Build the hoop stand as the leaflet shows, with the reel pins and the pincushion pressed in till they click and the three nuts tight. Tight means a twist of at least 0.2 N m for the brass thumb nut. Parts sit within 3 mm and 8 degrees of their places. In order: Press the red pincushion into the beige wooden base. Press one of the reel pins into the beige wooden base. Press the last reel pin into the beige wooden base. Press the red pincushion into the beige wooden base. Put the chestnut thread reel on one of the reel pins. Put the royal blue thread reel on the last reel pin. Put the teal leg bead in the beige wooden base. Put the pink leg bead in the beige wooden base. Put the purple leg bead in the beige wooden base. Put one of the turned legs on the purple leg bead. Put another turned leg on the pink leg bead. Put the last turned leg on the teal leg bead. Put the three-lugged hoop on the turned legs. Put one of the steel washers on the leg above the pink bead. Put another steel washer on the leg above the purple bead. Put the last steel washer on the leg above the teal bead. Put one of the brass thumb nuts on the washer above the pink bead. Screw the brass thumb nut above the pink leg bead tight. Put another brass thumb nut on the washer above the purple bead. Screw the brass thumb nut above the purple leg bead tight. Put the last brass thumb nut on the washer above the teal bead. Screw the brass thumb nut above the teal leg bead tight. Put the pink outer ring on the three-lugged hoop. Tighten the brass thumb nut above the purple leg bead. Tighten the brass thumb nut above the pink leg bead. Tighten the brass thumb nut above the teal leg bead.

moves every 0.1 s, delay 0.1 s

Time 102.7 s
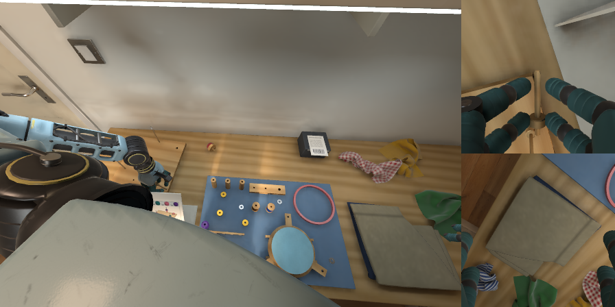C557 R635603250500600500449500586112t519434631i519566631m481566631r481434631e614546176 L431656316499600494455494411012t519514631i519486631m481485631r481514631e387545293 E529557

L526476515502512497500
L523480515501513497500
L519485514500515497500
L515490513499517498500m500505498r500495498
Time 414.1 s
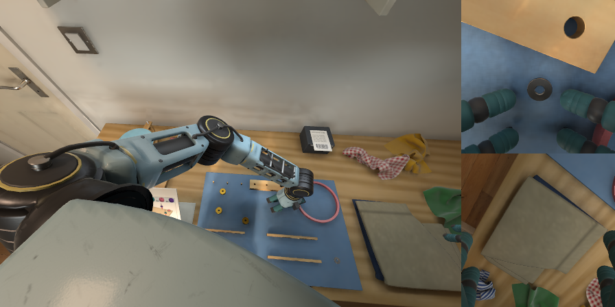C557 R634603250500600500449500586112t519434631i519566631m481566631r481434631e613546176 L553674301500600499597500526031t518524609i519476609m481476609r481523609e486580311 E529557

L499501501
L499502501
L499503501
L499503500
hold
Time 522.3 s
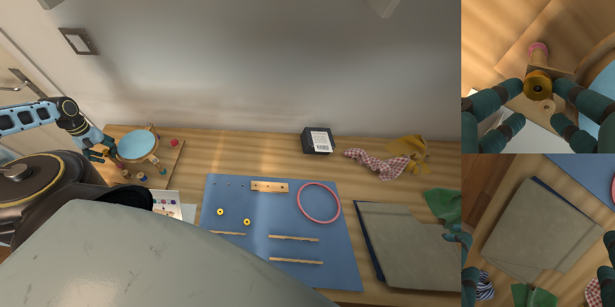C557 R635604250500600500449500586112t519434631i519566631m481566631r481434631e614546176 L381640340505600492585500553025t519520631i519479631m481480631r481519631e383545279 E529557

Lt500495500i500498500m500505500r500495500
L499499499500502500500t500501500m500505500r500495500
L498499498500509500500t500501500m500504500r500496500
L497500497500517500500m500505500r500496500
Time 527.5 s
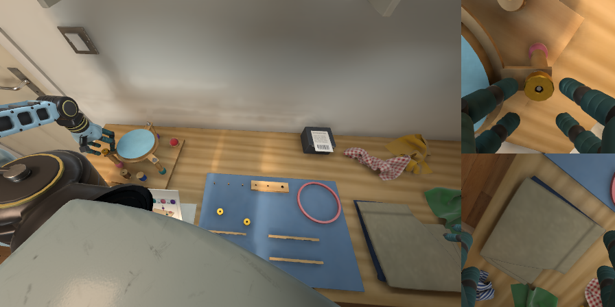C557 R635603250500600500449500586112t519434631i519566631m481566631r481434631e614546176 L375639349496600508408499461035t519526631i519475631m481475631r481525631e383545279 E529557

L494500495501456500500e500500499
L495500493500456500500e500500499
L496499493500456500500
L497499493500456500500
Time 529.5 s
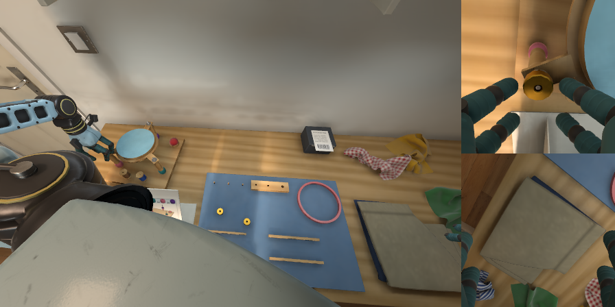C557 R635602250500600500449500586112t519434631i519566631m481566631r481434631e614546176 L378638339501600490600499501035t519526631i519475631m481475631r481525631e383543279 E529557

L506500501500463500500
L505500501500471500500
L503500500500483500500
hold
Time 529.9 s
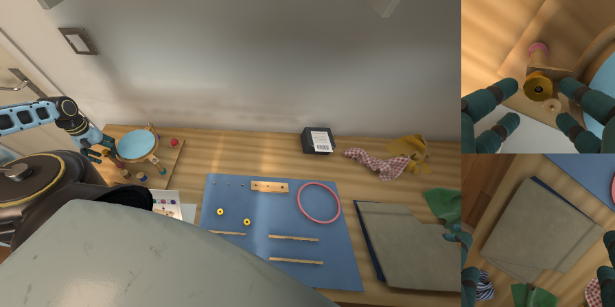C557 R635603250500600500449500586112t519434631i519566631m481566631r481434631e614546176 L380639340505600492588499547035t519526631i519475631m481475631r481525631e383545279 E529557

hold
hold
Lt500499500r500499500
Lt500496499i500505499m500506499r500494499
Lt500495500i500504500m500504500r500496500
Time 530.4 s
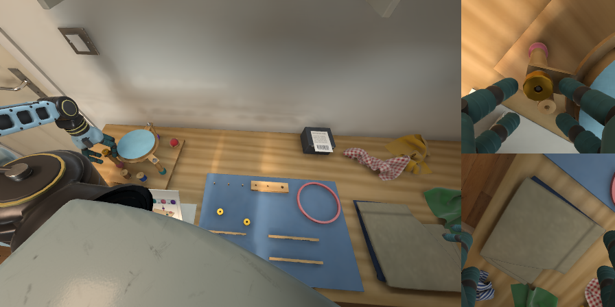C557 R635603250500600500449500586112t519434631i519566631m481566631r481434631e614546176 L381639340506600492585500553034t519525631i519475631m481475631r481525631e383544279 E529557

Lt500495500m500504500r500496500
Lt500496501i500503501m500503501r500496501
Lt500495500i500504500m500504500r500496500
Lt499500500i500504500m500504500r500495500
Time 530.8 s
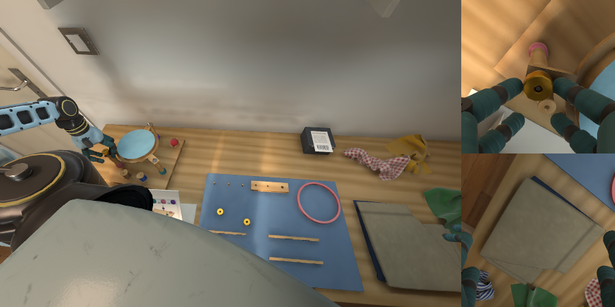C557 R635603250500600500449500586112t519434631i519566631m481566631r481434631e614546176 L381639340506600492585500553024t519520631i519479631m481480631r481519631e383544279 E529557

Lt500501500i500502500m500505500r500495500
Li500499500r500495500
L500499499500501500500m500504500r500495500
L499499499500508500500m500505500r500495500
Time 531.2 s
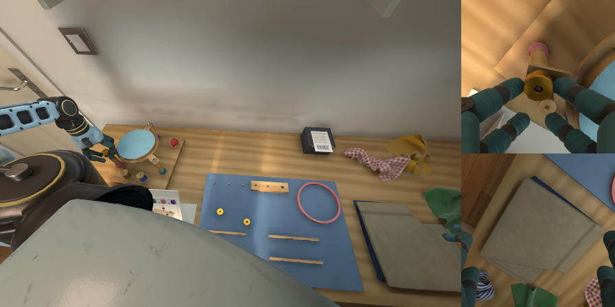C557 R635603250500600500449500586112t519434631i519566631m481566631r481434631e614546176 L381639340506600492585500553024t519520631i519480631m481485631r481514631e383544279 E529557

L498499498500517500500r500495500
L496499498501529500500m500504500r500495500
L495499498501537500500m500505500r500495500
L494499499500542500500r500495500
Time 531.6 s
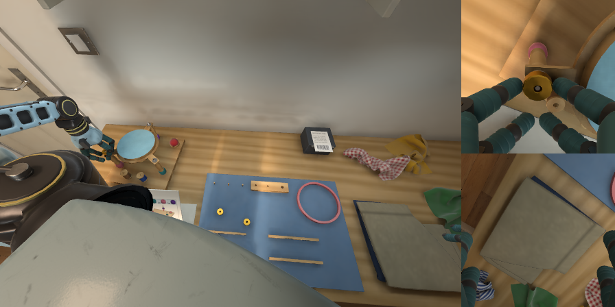C557 R635603250500600500449500586112t519434631i519566631m481566631r481434631e614546176 L380639340503600491595499530025t519520631i519479631m481490631r481508631e383544279 E529557

L494500499500544500500m500505500
L493500500500544500500t500497499i500503499m500502499r500498499e500503500
L493500501500544500500t500493498i500509498m500507497r500492496
L494499501500544500500t500490497i500514496m500512494r500487493
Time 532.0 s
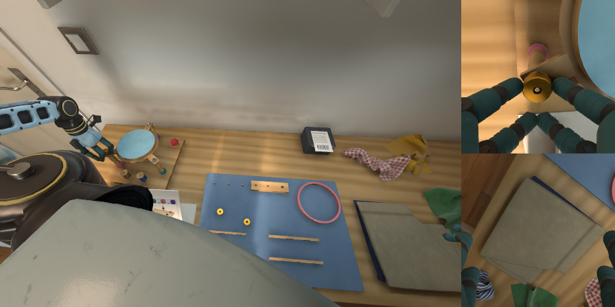C557 R635603250500600500449500586112t519434631i519566631m481566631r481434631e614546176 L377639339498600491597499476024t519519631i519479631m481492631r481506631e383543280 E529557

L494499502500544500500t500490497i500515495m500514493r500486493
L495499503500544500500m500514493r500486493
L495499504500544500500i500515495
L496499504500544500500
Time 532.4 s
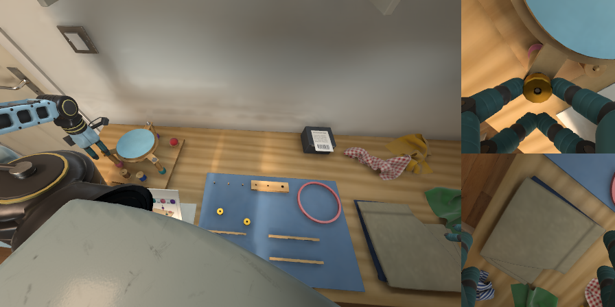C557 R635602250500600500449500586112t519434631i519566631m481566631r481434631e614546176 L375638340494600493570499429020t519517631i519481631m481493631r481504630e383543280 E529557

L496499505501543500500i500514495e499502497
L497499505501543500500e499503497
L498499506500544500500e499503498
L499499506500544500500
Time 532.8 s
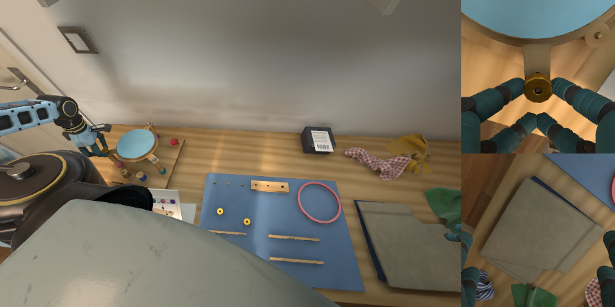C557 R635602250500600500449500586112t519434631i519566631m481566631r481434631e614546176 L373638343491600497523500403020t519518631i519482631m481493631r481504630e383544279 E529557

L500500506500544500500
L501500505500544500500
L502499505500544500500
L503499505500544500500
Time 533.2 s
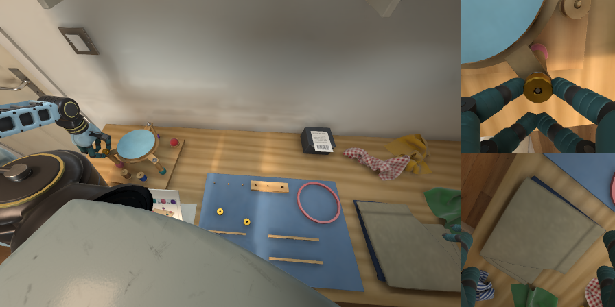C557 R635603250500600500449500586112t519434631i519566631m481566631r481434631e614546176 L373639345491600502468499405020t519518631i519482631m481493631r481504630e383545279 E529557

L503499504500543500500
L504499504500543500500e499503497
L505499504500544500500
L506499503500544500500
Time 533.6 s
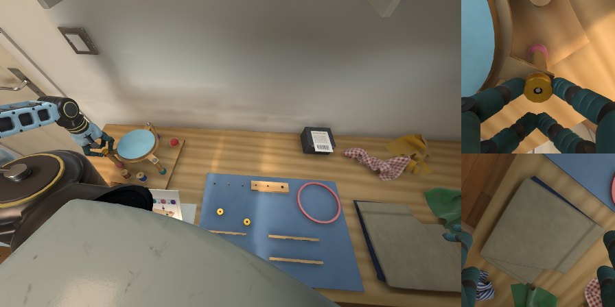C557 R635603250500600500449500586112t519434631i519566631m481566631r481434631e614546176 L374639347493600506424499436020t519518631i519482631m481493631r481504630e383545279 E529557

L506499503500543500500
L505499502500537499500
L504499502500529499500
L503499501501517500500
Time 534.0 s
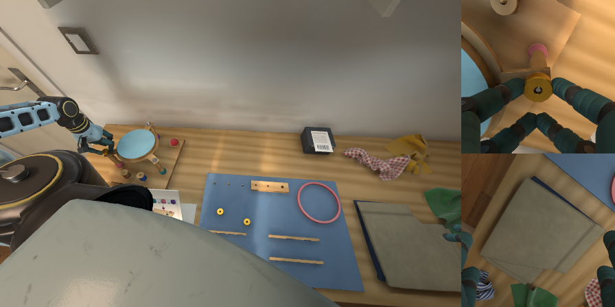C557 R635603250501600500449500586112t519434631i519566631m481566631r481434631e615546176 L376639349498600509402499481020t519518631i519482631m481493631r481504630e383545278 E529557

L502499501501508500500
hold
hold
hold
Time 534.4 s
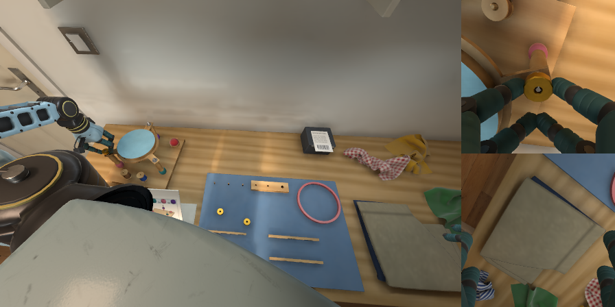C557 R635603250501600500449500586112t519434631i519566631m481566631r481434631e615546176 L376639349499600509400500492020t519518631i519482631m481493631r481504630e383545279 E529557

Lt499493497i500510496m500510495r500490495
Lt500497499i500503499m500504498r500496498
Lt500501500i500499500m500499500r500501500
Lt500503500i500497500m500497500r500503500
Lt500505500i500495500m500495500r500505500
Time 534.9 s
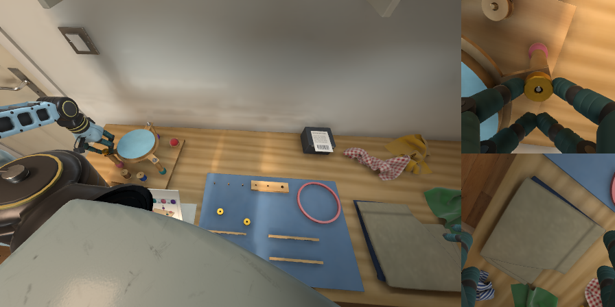C557 R635603250500600500449500586112t519434631i519566631m481566631r481434631e615546176 L376639349499600510400500492022t519519631i519481631m481492631r481505631e383545278 E529557

Lt500510500i500490500m500484500r500519500
Lt500508500i500494500m500485500
Lt500501500i500498500
hold
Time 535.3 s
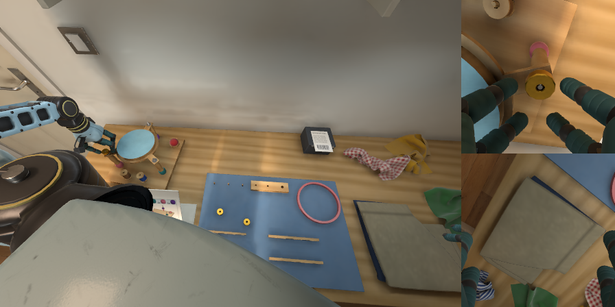C557 R635603250500600500449500586112t519434631i519566631m481566631r481434631e614546176 L376639350499600510400500492038t519528631i519473631m481480631r481519631e383545278 E529557

hold
Lm500499500
hold
hold
L498500498500492500500
